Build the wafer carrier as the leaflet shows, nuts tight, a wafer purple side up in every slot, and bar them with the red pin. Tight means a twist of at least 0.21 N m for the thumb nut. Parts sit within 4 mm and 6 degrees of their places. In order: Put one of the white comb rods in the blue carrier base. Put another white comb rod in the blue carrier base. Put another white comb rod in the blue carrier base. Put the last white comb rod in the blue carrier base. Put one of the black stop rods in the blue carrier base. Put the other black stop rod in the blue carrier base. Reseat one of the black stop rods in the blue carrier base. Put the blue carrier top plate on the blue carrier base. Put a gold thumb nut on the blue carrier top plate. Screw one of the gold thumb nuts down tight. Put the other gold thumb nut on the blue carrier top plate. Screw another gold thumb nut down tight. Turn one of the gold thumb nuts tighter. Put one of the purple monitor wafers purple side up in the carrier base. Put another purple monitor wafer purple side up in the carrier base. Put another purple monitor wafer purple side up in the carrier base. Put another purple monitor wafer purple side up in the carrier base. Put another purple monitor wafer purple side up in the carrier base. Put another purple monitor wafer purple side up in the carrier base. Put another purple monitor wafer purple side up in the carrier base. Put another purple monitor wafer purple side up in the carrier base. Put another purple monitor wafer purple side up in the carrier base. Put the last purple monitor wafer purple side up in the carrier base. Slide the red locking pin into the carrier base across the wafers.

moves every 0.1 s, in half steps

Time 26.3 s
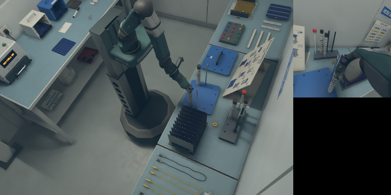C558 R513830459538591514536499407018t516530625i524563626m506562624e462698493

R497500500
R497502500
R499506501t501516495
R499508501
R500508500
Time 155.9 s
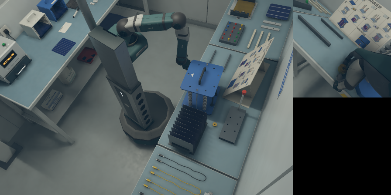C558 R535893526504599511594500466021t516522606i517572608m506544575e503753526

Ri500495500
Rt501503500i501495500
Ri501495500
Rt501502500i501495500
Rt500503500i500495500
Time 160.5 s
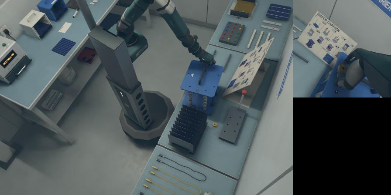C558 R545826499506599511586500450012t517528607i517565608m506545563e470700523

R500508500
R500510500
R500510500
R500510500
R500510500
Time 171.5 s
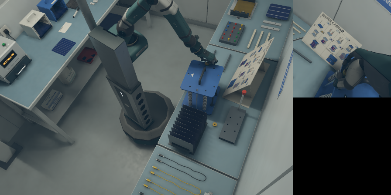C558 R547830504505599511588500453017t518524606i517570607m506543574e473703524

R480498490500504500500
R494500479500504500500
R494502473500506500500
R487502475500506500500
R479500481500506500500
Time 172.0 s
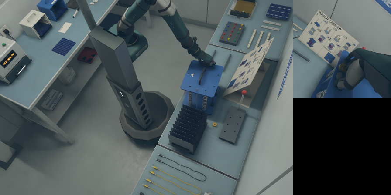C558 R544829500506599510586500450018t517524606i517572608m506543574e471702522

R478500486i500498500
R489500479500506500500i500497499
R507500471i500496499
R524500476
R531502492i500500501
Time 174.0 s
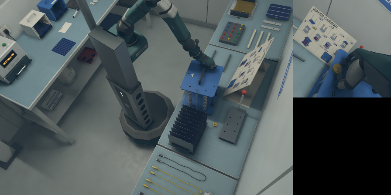C558 R546830495506599510585500448018t515523606i517570608m506543574e473704520

R505500528500494500500t502501500
R514500526500494500500
R522500520t503501500
R525500514500496500500
R511500518500496500500t502502499
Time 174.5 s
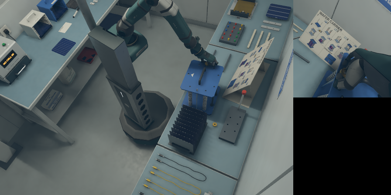C558 R549830501506599511588500452019t518523607i517570608m506543574e474704522

R493500523500496500500
R473498519t499501500
R465498506500502500500
R477500490500504500500
R494502479500504500500
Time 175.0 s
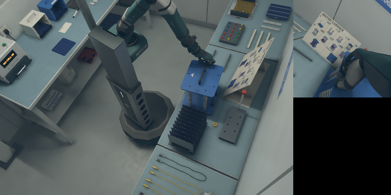C558 R544830504506599511588500452018t518524607i517570608m506543574e472702523

R496502475500506500500
R487500475500506500500
R479500481500506500500
R476500484
R489502479500506500500i500497499
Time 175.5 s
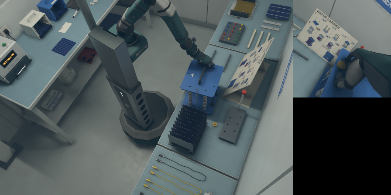C558 R542830498506599510586500448019t517524607i516572608m506543574e471702521

R507502471i500496499
R526500477i500497499
R531500492i500500499
R518500510500496500500i500501500
R504498522500494500500
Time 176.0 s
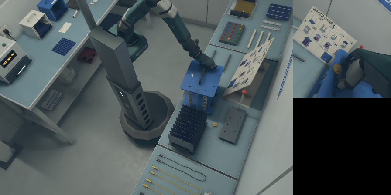C558 R546830495506599510585500447018t516523607i517569607m506543574e473704520

R506498527500494500500
R514500526500494500500
R522500520
R525500514500496500500t502501499
R511500518500496500500
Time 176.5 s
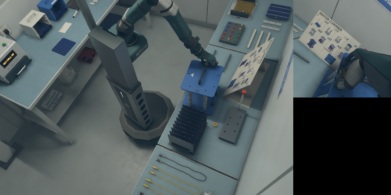C558 R549830501506599511588500452018t518523607i517570607m506543574e474704522

R494500524500496500500
R476500518
R466500505500502500500t499500500
R477498490500504500500
R492500479500504500500
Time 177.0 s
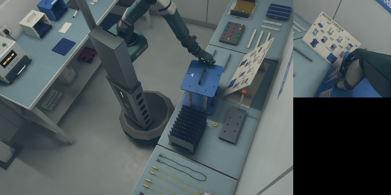C558 R544830504506599511588500452018t517524606i517570608m506543574e472702523

R496502475500506500500
R487502475501506501500
R479500481501506501500
R478500486500504500500i500497499
R489500479500504500500i500496499
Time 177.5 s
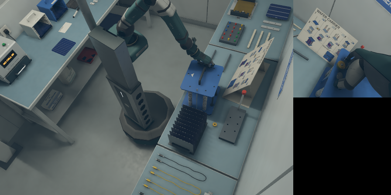C558 R542830498506599511586500448019t517524606i517572608m506543574e471702521

R507500471500504500500
R523500477
R531502492i500501500
R519500517500496500500i500501500
R502498534500492500500
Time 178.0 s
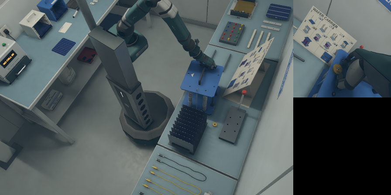C558 R546830496506599511585501448018t515524606i517570607m506543574e473704520

R496498529
R499500513t503500500
Rt501500500
hold
R497500500
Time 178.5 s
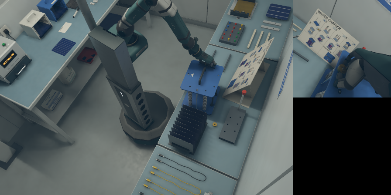C558 R545830499506599511586500450018t517524606i517570607m506543574e473703521

R481500497500502500500
R467502489499504499500
R479500479499506499500
R501502472500506500500i500498500
R523500477
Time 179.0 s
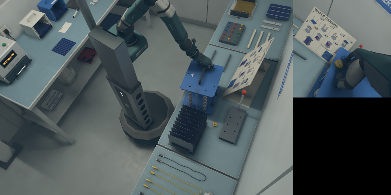C558 R542830496507599510585500447018t517524606i517570608m506543574e471702520

R531502492500500500500
R520500510500496500500
R504498522500494500500
R505498528500494500500
R514500526500494500500
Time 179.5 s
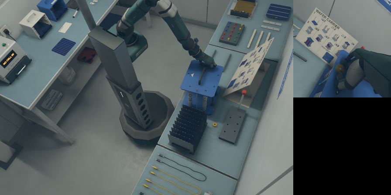C558 R546830498506599511586500449019t516523607i517570608m506543574e473703521

R522500520500494500500
R522500514500496500500t501502500
R511500518500496500500
R494500524500496500500t501503499
R476500518t500502499
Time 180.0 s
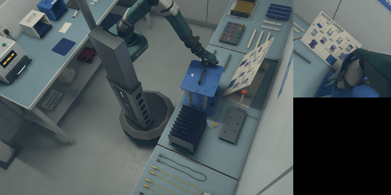C558 R549830503506599511588500453017t518524607i517570608m506543574e474704523

R465500506500502500500t499500500
R477500490500504500500
R492502479500504500500
R496504475500506500500
R487502475501506501500
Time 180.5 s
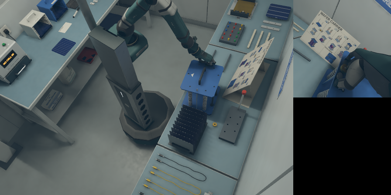C558 R545830501506599510587499451018t517524607i517571608m506543574e472702522

R478500480500506500500
R476500484500506500500i500498499
R489500479500506500500i500497499
R507500471i500496499
R524500479
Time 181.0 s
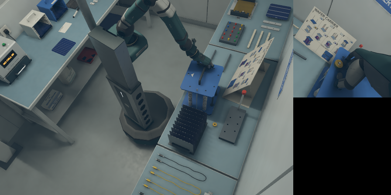C558 R542830496507599510585500447017t517524607i517570608m506543574e471702520

R531502492i500499500
R519500509500496500500i500501500
R506500521
R505500528500494500500t502500500
R513500528500494500500t503500500
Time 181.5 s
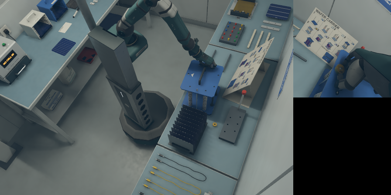C558 R546830498506599511586500449018t514524607i517570608m506543574e473704521

R522500520500494500500t504500500
R525500514500496500500t503501499
R511498518500496500500
R493498523500496500500
R473500519
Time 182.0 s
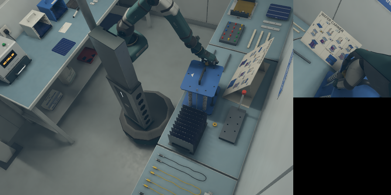C558 R549830503506599511588500453018t518524606i517570608m506543574e474704523

R465500506500502500500t499500500
R477500490500504500500
R493502481500506500500
R496504475500506500500
R487502475500506500500
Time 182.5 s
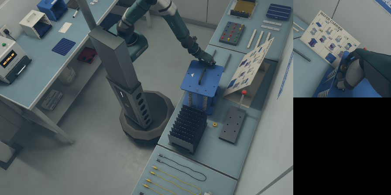C558 R544830501506599510587500451018t518524606i517571608m506543574e472702522

R479500481500506500500i499498500
R476500484500506500500
R489500479500506500500i500496499
R507502471
R523500477
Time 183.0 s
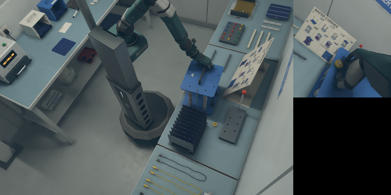C558 R542830496507599510585499447018t517524606i517569608m506543574e471702520

R531500492i500501500
R518500516500496500500i500501500
R502500534500492500500t500501500
R496498529
Rt501501500
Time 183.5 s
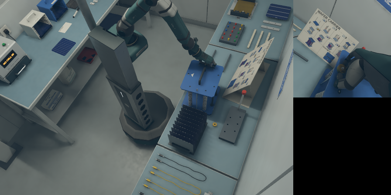C558 R545830499506599510587500450018t516524606i517570608m506543574e473703521

hold
R500500500
R501498501t499495500i499504500
R501486501
R499474501
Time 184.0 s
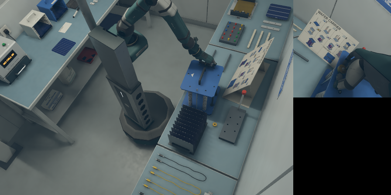C558 R545829499506599510587500450022t516521606i517573608m506543574e472702522

R496468510497494503500t500499500
R492470525495484509500
R485476551488466516500
R476482572483450522500
R471486587480440525500
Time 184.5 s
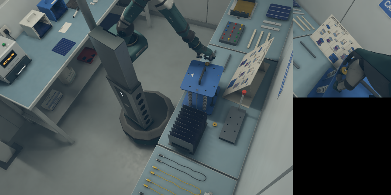C558 R542822508495600503595506470024t516520606i516574608m506543574e466697527

R470488594480436525500
R470492597480434525500
R469494595483432525500
R470494594482432524500
R470492594483432522500
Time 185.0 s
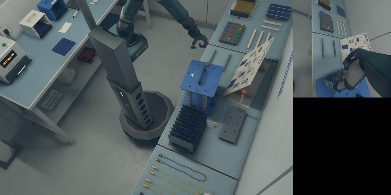C558 R533820530479595477593526524024t516520606i516574608m506543574e463694537

R467492594484432521500
R466494593486430519500
R467496591486430519500
R467496591486430519500
R466496590487430518500
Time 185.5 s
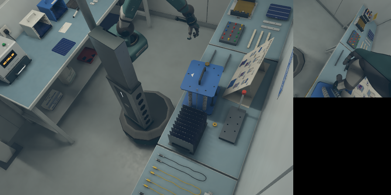C558 R526818549484588455562544565024t516520606i516574608m506543574e461693547

R463496587488430516500
R464494586488430516500
R465494584488430516500
R464496583490428518500
R465496581490428518500
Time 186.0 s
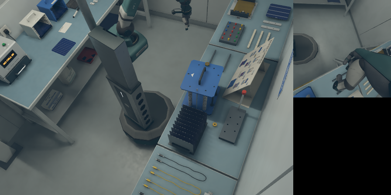C558 R518816572508581442500558581024t516520606i516574608m506543574e460693557

R464496580491430516500
R465494579491430516500
R465494579493428517500
R466494577493428517500
R466494577493430517500
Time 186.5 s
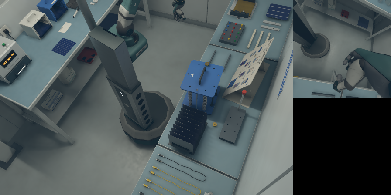C558 R509815593532580449444559558024t516520606i516574608m506543574e458696568

R468494576493430520500
R468494576493430520500
R468494576494432522500
R468492578494432522500
R469492580494432524500
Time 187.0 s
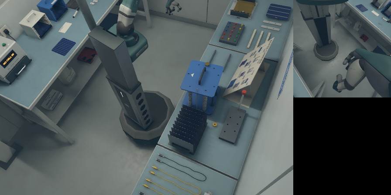C558 R501813614543585469412547508024t516520606i516574608m506543574e457701580

R470492583493432526500
R470492583495432527500
R467492586496434529500
R468492587495436530500
R470492588495438530500
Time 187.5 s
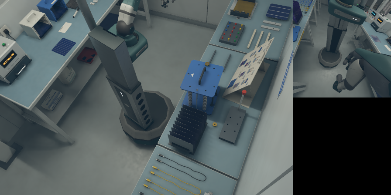C558 R492811637533594488415524452024t516520606i516574608m506543574e456712595

R471494584495444530500
R478498564496458523500
R485500541498476514500
R494500519500490506500
R499500504501496501500
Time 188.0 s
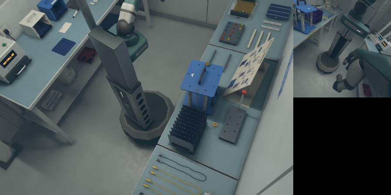C558 R487810652519598494432508427024t516520606i516574608m506543574e455724606

hold
R503498500
hold
R500500500
hold
B500500496
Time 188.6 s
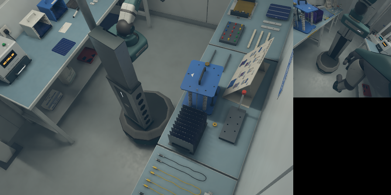C558 R487810652519598495433509427024t516520606i516574608m506543574e455723606

B500500490
B500500482
B500500475
R504500498 B500500468
B500500461
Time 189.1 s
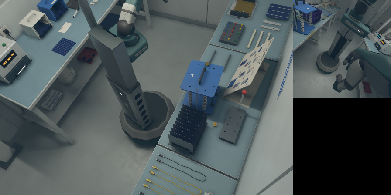C558 R495810647518598493428509431024t516520606i516574608m506543574e460723602

B500500454
B500500447
B500500441
R501500499 B500500436
B500500432
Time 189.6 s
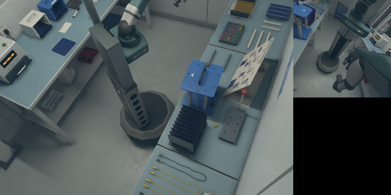C558 R516810628516598490416509447024t516520606i516574608m506543574e473723592

B499500427
B499500423
B500500419
B500500417
R501500499 B500500414
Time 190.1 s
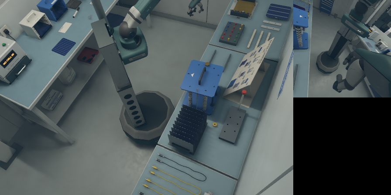C558 R540810595513598486404509472024t516520606i516574608m506543574e488723572

B500500413
B500500412
B499500411
B499500411
B500500412
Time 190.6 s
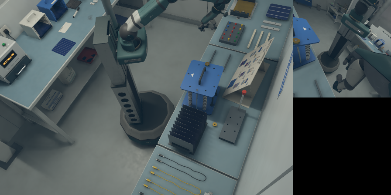C558 R553810551508598483400509504024t516520606i516574608m506543574e497723545

B500500414
B500500417
B499500420
B500500422
B500500426
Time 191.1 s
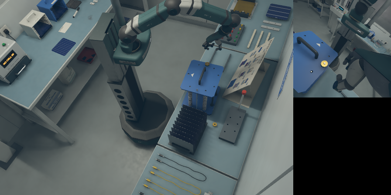C558 R553810509502598481406509533024t516520606i516574608m506543574e498723519

B500500431
B499500437
B500500442
B500500448
R501500501 B500500454
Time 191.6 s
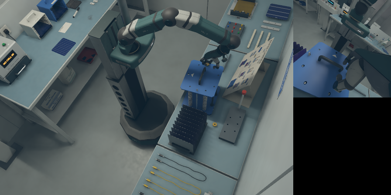C558 R545810477498598481416509553024t516520606i516574608m506543574e494723500

B500499460
B500499467
R500500503 B500499475
B499499483
R502500504 B500499490
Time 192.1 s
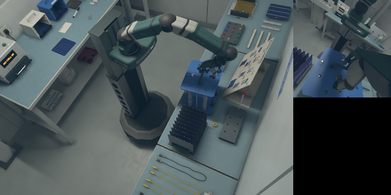C558 R539810463496598481422509562024t516520606i516574608m506543574e490723492

B502499494
B513499491
B528499481
R502502491 B543499474
B552498469
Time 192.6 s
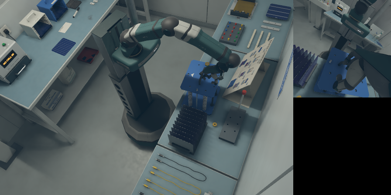C558 R542810449495598481426509567024t516520606i516574608m506543574e495723480

B555498465
B552499467
B542499473
B527500482
R498498506
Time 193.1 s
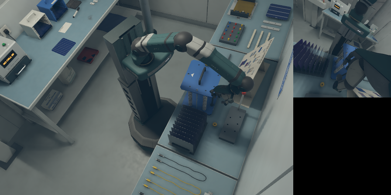C558 R550811419493598483434508574024t516520606i516574608m506543574e507723456

hold
hold
hold
hold
hold
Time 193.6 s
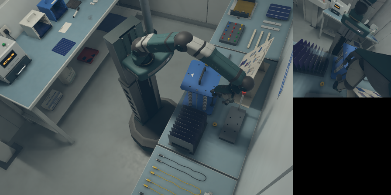C558 R551810420493598482433509574024t516520606i516574608m506543574e507723456

hold
hold
hold
R499498492499502499500
R500500484496506496500
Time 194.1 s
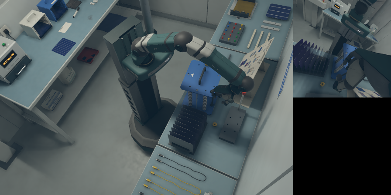C558 R550810419493598482434509575024t516520606i516574608m506543574e507723456

R500516476494508495500
R500538476494508495500
R502568480496506496500
R502590489
R503602497
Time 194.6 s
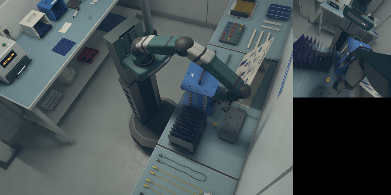C558 R550823414495597478439514578024t516520606i516574608m506543574e508729452

R500606503501498499500
R501608508501496499500
R499606510503496500500
R501606511503496500500
R501608511503494500500
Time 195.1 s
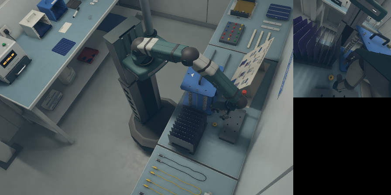C558 R551848416495598479437513576024t516520606i516574608m506543574e514746449

R501606511503494500500
R501606511504494501500
R501604511
R499598510501496501500
R499576507
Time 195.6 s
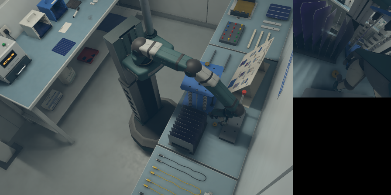C558 R551878419494598482433509574024t516520606i516574608m506543574e517770449

R499554504
R500536500
R499526499
R499514499
R500506500
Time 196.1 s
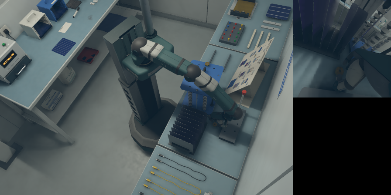C558 R551887419494598482433509573024t516520606i516574608m506543574e517780450

hold
hold
hold
R500506500500498500500
R499512501
R499518501
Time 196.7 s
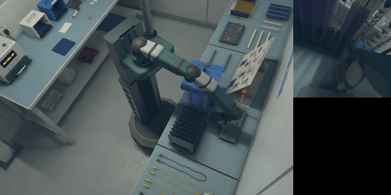C558 R551888420495598483432509573024t516520606i516574608m506543574e516782450

R500520500
R500518500
R500516500
hold
R500504500
